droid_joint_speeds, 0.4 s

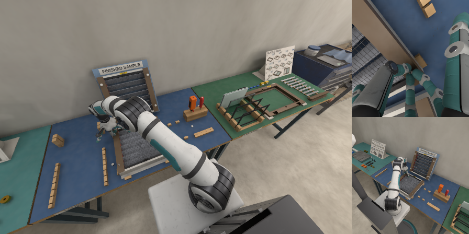R joints -31 61 62 0 57 31, 652 356 68, 0 0 -100, 100 -1 0, 7, tips 0 -11 146, 106 -34 136, 7 9 146, -7 9 146, -105 -34 135. Torso joints 753. Base. Camera 14 158 845, 59 -26 -77, -40 -92 0

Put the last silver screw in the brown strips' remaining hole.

[0.00, 0.00, 0.00, 0.00, 0.00, 0.00, 0.94, 0.000, -0.010, 0.003, -0.008, 0.002, 0.008, 0.007, 0.006, 0.000, -0.004, 0.005, 0.001, 0.000, 0.000, 0.000, 0.000, 0.000, 0.000, 0.000]
